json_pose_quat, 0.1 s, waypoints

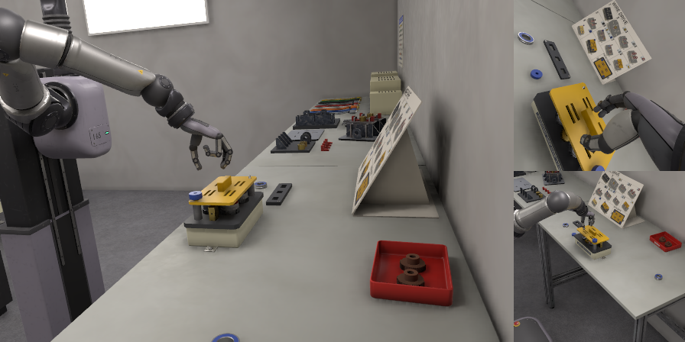R 485 -112 154, 0 -1 -100, 94 34 0, 41, tips 12 12 104, 20 66 105, 5 66 105, -8 34 55. Base. Camera 856 -994 380, -28 93 -25, 96 27 -8
{"arm": {"position": [0.485, -0.112, 0.154], "rotation": [0.002, 0.575, 0.818, -0.002], "gripper": 0.041, "thumb": [0.012, 0.012, 0.104], "index": [0.020, 0.066, 0.105], "middle": [0.005, 0.066, 0.105], "ring": [-0.008, 0.034, 0.055]}, "base": [0.000, 0.000, 0.000]}

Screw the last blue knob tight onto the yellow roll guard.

{"arm": {"position": [0.489, -0.017, 0.132], "rotation": [0.002, 0.524, 0.852, -0.003], "gripper": 0.042, "index": [0.020, 0.067, 0.105], "middle": [0.005, 0.067, 0.105], "ring": [-0.008, 0.033, 0.055]}, "base": [-0.001, 0.001, 0.000]}
